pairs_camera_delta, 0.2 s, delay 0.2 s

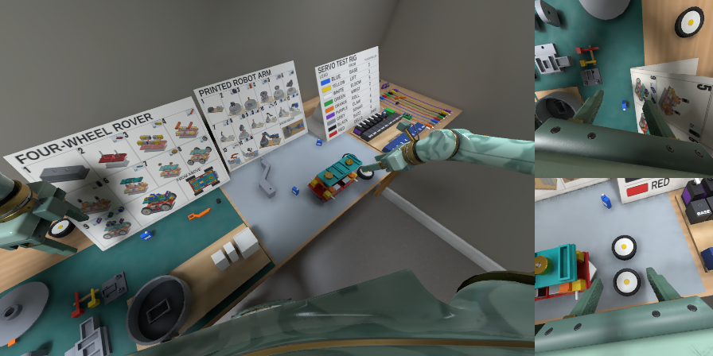R 377 -52 640, -35 15 93, 80 -47 38, 76. L -432 123 399, 0 62 79, -27 -76 59, 69. Base. Camera 534, 0 -62 -78

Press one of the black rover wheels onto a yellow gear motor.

R: position x=+0 y=+3 z=+4 rotation rx=-0.1 ry=+0.1 rz=+0.1 | L: position x=+0 y=+0 z=+0 | base forward=+0 left=+0 turn_left=+0.0
